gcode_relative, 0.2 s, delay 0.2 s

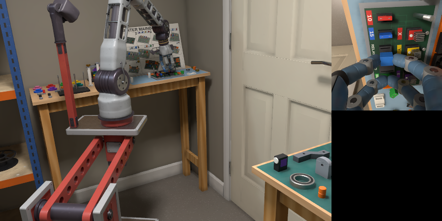R 792 -187 904, 16 -8 -98, 83 55 9, 14, tips 18 -15 146, 18 15 146, -18 7 146, -18 -4 146. Base. Camera -1072 -509 1272, 93 18 -32, 17 -98 -6

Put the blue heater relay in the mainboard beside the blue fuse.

G91 G1 X0.0 Y0.4 Z-2.9 A-0.1 B-0.1 C0.1 S0.0
M100 (thumb) 0.0 2.9 -1.8
M100 (index) 0.0 -4.8 -2.2
M100 (middle) 0.0 -4.1 -2.1
M100 (ring) 0.0 3.4 -2.3
